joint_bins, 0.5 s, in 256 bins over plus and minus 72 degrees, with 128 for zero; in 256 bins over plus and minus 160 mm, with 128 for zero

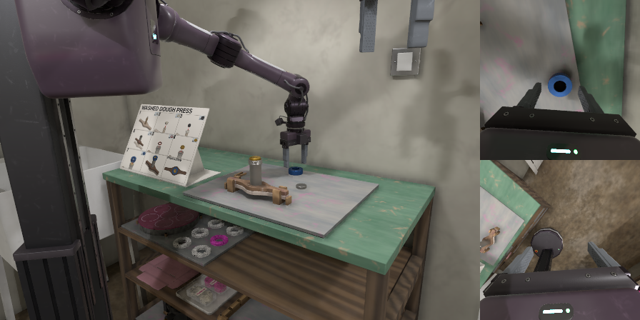R joints -31 142 40 104 -73 40 142, 475 -253 1277, 0 0 -100, 0 -100 0, 110. L joints 70 39 -101 34 -63 10 23, 557 460 895, 0 0 -100, 91 41 0, 74. Torso joints 892. Camera 211 -698 1253, 11 95 -27, 99 -13 -4

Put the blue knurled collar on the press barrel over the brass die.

128 128 128 128 128 128 128 255 125 119 116 115 135 140 131 79 127
